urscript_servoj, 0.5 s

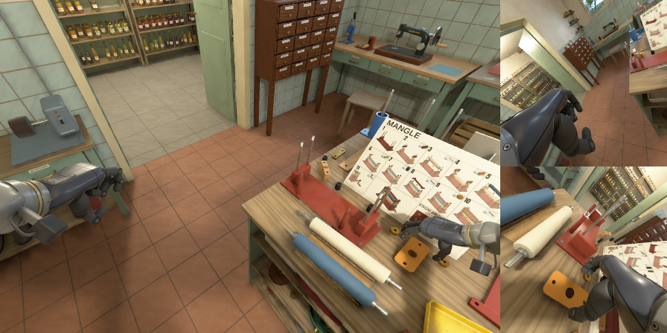R joints 79 47 -56 60 73 -75 -78, 459 -507 73, 8 -6 -100, 78 62 3, 74, tips 15 2 125, 24 92 125, 7 91 125, -10 40 66, -21 39 60. L joints 103 100 -87 128 88 -33 15, 418 286 335, 28 -8 -96, -91 28 -29, 20, tips 17 -23 106, 17 -72 108, 6 -43 74, -10 -40 66, -21 -39 60. Torso joints 671. Base. Head 0 43. Camera 115 0 717, 73 0 -68, 0 -100 0
servoj([1.3761, 0.8226, -0.9709, 1.0390, 1.2769, -1.3080, -1.3658]) # right
rq_move(57) # right
set_thumb([0.015, 0.002, 0.125]) # right
set_index([0.024, 0.092, 0.125]) # right
set_middle([0.007, 0.091, 0.125]) # right
set_ring([-0.010, 0.040, 0.066]) # right
set_little([-0.021, 0.039, 0.060]) # right
servoj([1.7914, 1.7471, -1.5129, 2.2273, 1.5339, -0.5776, 0.2589]) # left
rq_move(202) # left
set_thumb([0.017, -0.023, 0.106]) # left
set_index([0.017, -0.072, 0.108]) # left
set_middle([0.006, -0.043, 0.074]) # left
set_ring([-0.010, -0.040, 0.066]) # left
set_little([-0.021, -0.039, 0.060]) # left
set_torso([0.671])
set_base([0.000, 0.000, 0.0000])
set_head([0.0010, 0.7496])

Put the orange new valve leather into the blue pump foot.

servoj([1.3557, 0.7874, -0.9625, 0.9541, 1.2728, -1.2570, -1.4507]) # right
set_index([0.024, 0.092, 0.126]) # right
set_middle([0.007, 0.092, 0.125]) # right
set_thumb([0.017, -0.022, 0.106]) # left
set_index([0.017, -0.071, 0.108]) # left
set_base([0.000, 0.000, -0.0001])
